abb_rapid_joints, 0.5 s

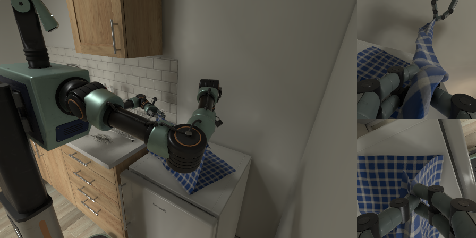R joints 11 76 111 81 -102 -139, 426 -462 265, 6 2 -100, -94 34 -5, 0, tips 0 -5 145, 12 4 148, -12 3 147. L joints 44 -13 48 69 -97 21, 565 -112 225, -25 -94 -21, -93 18 32, 0, tips 0 2 145, 12 -5 148, -12 -4 147. Torso joints 792. Camera -232 -759 683, 76 50 -41, 56 -83 2
T_ROB_R: MoveAbsJ [11.1,75.9,111.1,80.7,-101.9,-139.1], vmax, fine, tool0;
T_ROB_R: g_MoveTo 0.0;
T_ROB_R: Set_thumb [0.0,-5.4,145.4];
T_ROB_R: Set_index [11.5,3.8,147.9];
T_ROB_R: Set_middle [-11.5,3.5,147.2];
T_ROB_L: MoveAbsJ [44.4,-13.2,47.8,68.7,-96.7,20.5], vmax, fine, tool0;
T_ROB_L: g_MoveTo 0.0;
T_ROB_L: Set_thumb [0.0,1.8,145.0];
T_ROB_L: Set_index [11.5,-5.3,147.8];
T_ROB_L: Set_middle [-11.5,-3.9,146.7];
Set_torso [792.3];

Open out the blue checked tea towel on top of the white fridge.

T_ROB_R: MoveAbsJ [15.9,66.2,104.0,71.0,-104.0,-147.0], vmax, fine, tool0;
T_ROB_R: Set_thumb [0.0,17.0,132.0];
T_ROB_R: Set_index [11.5,-16.7,136.5];
T_ROB_R: Set_middle [-11.5,-15.0,137.0];
T_ROB_L: MoveAbsJ [47.0,-14.6,43.5,61.6,-88.1,27.1], vmax, fine, tool0;
T_ROB_L: g_MoveTo 0.1;
T_ROB_L: Set_thumb [0.0,-21.1,130.5];
T_ROB_L: Set_index [11.5,14.8,136.4];
T_ROB_L: Set_middle [-11.5,14.5,137.0];
